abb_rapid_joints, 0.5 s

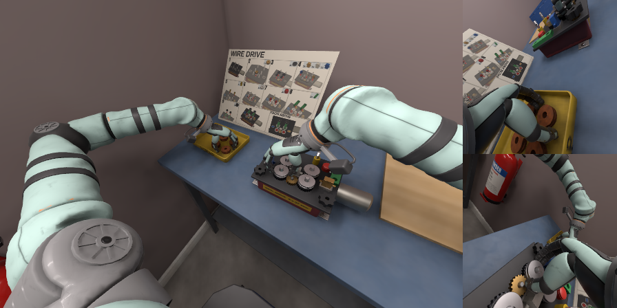R joints 96 27 -58 92 117 -81 9, 450 121 86, 0 0 -100, -11 99 0, 33, tips 12 16 104, 20 60 105, 5 62 105. L joints 50 96 -43 106 125 -53 -13, 511 356 18, 0 0 -100, -71 70 0, 48, tips 13 -9 105, 20 -70 105, 5 -69 106. Torso joints 159. Base. Camera 191 52 414, 54 47 -70, 55 -83 -13
T_ROB_R: MoveAbsJ [95.7,27.2,-58.2,91.9,116.7,-80.5,8.7], vmax, fine, tool0;
T_ROB_R: g_MoveTo 32.9;
T_ROB_R: Set_thumb [12.4,15.8,104.4];
T_ROB_R: Set_index [20.0,60.4,105.1];
T_ROB_R: Set_middle [4.8,62.3,105.1];
T_ROB_L: MoveAbsJ [50.4,96.3,-42.9,105.9,125.3,-53.1,-12.9], vmax, fine, tool0;
T_ROB_L: g_MoveTo 48.1;
T_ROB_L: Set_thumb [12.9,-8.7,104.8];
T_ROB_L: Set_index [20.3,-69.6,105.4];
T_ROB_L: Set_middle [5.4,-69.3,105.5];
Set_torso [158.9];
Set_base [0.0,0.0,0.0];

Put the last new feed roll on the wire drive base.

T_ROB_R: MoveAbsJ [98.3,27.8,-57.5,91.5,119.3,-81.9,10.3], vmax, fine, tool0;
T_ROB_R: g_MoveTo 31.1;
T_ROB_R: Set_thumb [12.4,17.0,104.2];
T_ROB_R: Set_index [20.0,59.7,105.0];
T_ROB_R: Set_middle [4.8,61.5,104.9];
T_ROB_L: MoveAbsJ [52.7,97.9,-41.7,106.2,127.6,-56.5,-10.3], vmax, fine, tool0;
T_ROB_L: g_MoveTo 49.0;
T_ROB_L: Set_thumb [13.0,-8.8,104.8];
T_ROB_L: Set_index [20.3,-69.9,105.4];
T_ROB_L: Set_middle [5.3,-69.5,105.5];
Set_base [-0.1,-0.1,0.0];
